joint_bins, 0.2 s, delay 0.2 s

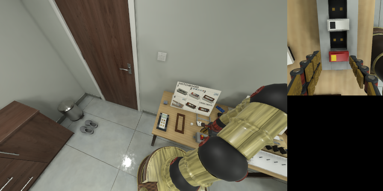R joints 59 17 32 112 0 19 56, 255 -381 864, 0 0 -100, -90 43 0, 59. Torso joints 255. Base. Camera 50 177 1742, 63 -7 -77, -12 -99 0

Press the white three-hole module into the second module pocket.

118 141 121 108 129 143 125 129 128 128 128 128
